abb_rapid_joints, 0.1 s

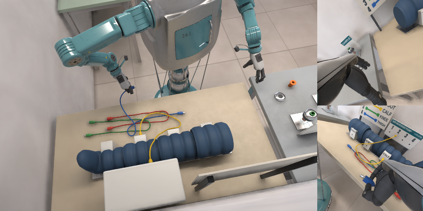R joints -51 91 -57 125 -76 -62 158, 55 -364 892, 3 23 -97, 99 -13 0, 4, tips 18 33 106, 18 60 108, 6 45 63. L joints -13 41 -13 132 12 -70 37, 340 271 932, 0 0 -100, -100 0 0, 96, tips 15 12 123, 21 -106 124, 4 -106 125. Torso joints 430. Base. Camera 713 -454 1928, -42 15 -90, 48 88 -7
T_ROB_R: MoveAbsJ [-50.6,91.4,-57.4,125.5,-76.1,-61.8,157.9], vmax, fine, tool0;
T_ROB_R: g_MoveTo 4.4;
T_ROB_R: Set_thumb [18.3,32.8,105.9];
T_ROB_R: Set_index [18.1,59.7,107.9];
T_ROB_R: Set_middle [6.5,44.8,62.9];
T_ROB_L: MoveAbsJ [-13.3,41.3,-13.3,132.4,12.3,-70.3,37.5], vmax, fine, tool0;
T_ROB_L: g_MoveTo 96.0;
T_ROB_L: Set_thumb [15.2,12.0,123.1];
T_ROB_L: Set_index [21.2,-105.6,124.3];
T_ROB_L: Set_middle [4.1,-106.2,125.3];
Set_torso [430.2];
Set_base [0.0,0.0,0.0];

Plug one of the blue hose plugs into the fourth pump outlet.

T_ROB_R: MoveAbsJ [-49.3,96.7,-56.8,127.9,-72.8,-62.2,161.3], vmax, fine, tool0;
T_ROB_R: g_MoveTo 0.0;
T_ROB_R: Set_thumb [18.9,40.6,102.1];
T_ROB_R: Set_index [20.0,49.7,103.0];
T_ROB_R: Set_middle [6.5,44.8,62.8];
Set_base [0.0,0.3,0.0];
